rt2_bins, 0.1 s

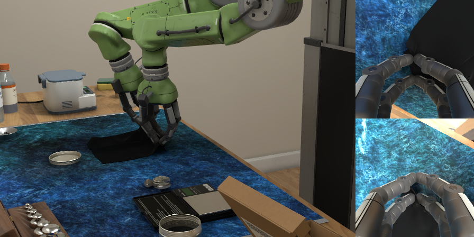R 278 -342 45, -36 -1 -93, -40 90 14, 0, tips 18 -3 147, 18 7 148, -18 8 149, -18 -7 148. L 284 -211 32, -8 -8 -99, 71 -71 0, 0, tips 19 5 147, 18 -10 147, -18 -5 147, -18 5 147. Camera 707 982 439, -35 -90 -28, -93 37 -2

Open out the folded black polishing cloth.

0 127 128 127 128 128 128 255 128 128 128 128 128 128 128 128 128 128 128 128 127 128 127 128 128 128 255 128 128 128 128 128 128 128 128 128 128 128 128
